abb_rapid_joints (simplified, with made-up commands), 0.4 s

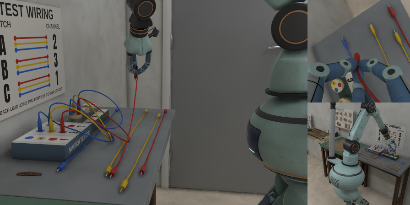R joints 12 17 118 -53 32 -87, 435 -212 178, 16 -49 -86, -45 73 -51, 0, tips 0 -11 146, 5 5 146, -6 3 146. Torso joints 278. Base. Camera 224 885 308, 13 -97 -22, -99 -14 0
MoveAbsJ [12.1,17.4,118.0,-53.3,32.2,-86.6], v10, fine, tool0;
g_MoveTo 0.2;
Set_thumb [0.0,-10.8,145.7];
Set_index [4.9,5.1,146.4];
Set_middle [-5.8,2.7,145.7];
Set_torso [277.8];
Set_base [0.0,0.0,0.0];

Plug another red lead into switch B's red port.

MoveAbsJ [12.8,22.7,95.2,-9.4,46.0,-142.4], v500, fine, tool0;
g_MoveTo 2.5;
Set_thumb [0.0,1.8,138.3];
Set_index [-11.8,-6.8,133.5];
Set_middle [10.6,-6.1,134.8];
Set_base [0.2,0.0,0.0];
